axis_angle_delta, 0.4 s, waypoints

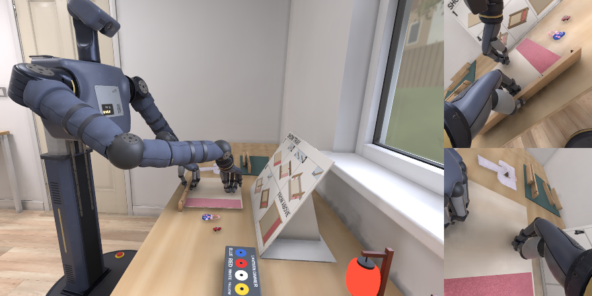R 553 104 24, 0 1 -100, 17 98 1, 0, tips 14 46 122, 21 50 125, 6 49 125, -12 51 122, -28 87 110. L 391 90 24, 4 -2 -100, -100 -6 -4, 6, tips 16 -35 124, 21 -56 125, 4 -55 125, -13 -53 122, -27 -53 108. Base. Camera 727 -731 408, -23 94 -24, 97 24 2

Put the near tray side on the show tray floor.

right position: -0.1 -0.2 -1.3; rotation: -0.96 0.29 0.06 0.8; gripper: 0.0; thumb: 0.6 2.8 -1.7; index: -0.2 -1.9 -0.9; middle: -0.1 -0.8 -0.5; ring: 0.0 0.1 0.0; little: 0.0 0.1 0.0
left position: 0.1 0.2 -0.1; rotation: -0.33 0.82 -0.47 0.3; gripper: 0.0; thumb: -0.1 -3.2 -1.5; index: -0.1 2.1 -1.0; middle: 0.0 0.5 -0.2; ring: 0.1 0.4 -0.2; little: 0.1 0.1 0.0
base: 0.0 0.0 0.0
